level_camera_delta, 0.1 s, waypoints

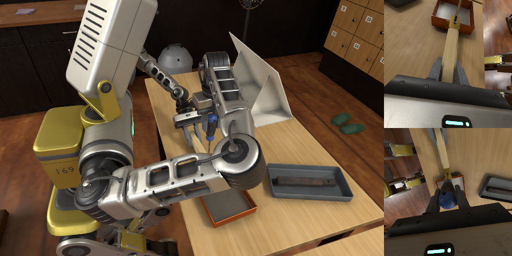R 63 514 584, 0 100 0, 93 0 37, 33. L 17 699 695, 30 57 -76, -93 0 -37, 29. Base. Camera 732, 0 67 74, 100 -1 0

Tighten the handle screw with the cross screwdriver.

R500502500501501500490 L499499500500500500471 B501500500
